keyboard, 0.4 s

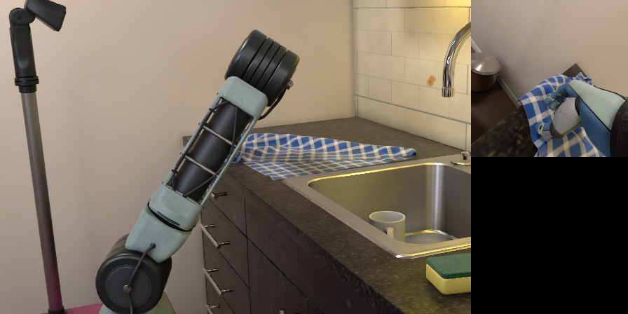R -40 405 1717, 0 100 0, -52 0 85, 33, tips 13 16 104, 20 62 105, 5 62 105, -8 33 56, -18 33 50. Camera 1328, -1 23 97, 100 6 0

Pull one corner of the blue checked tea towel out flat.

-
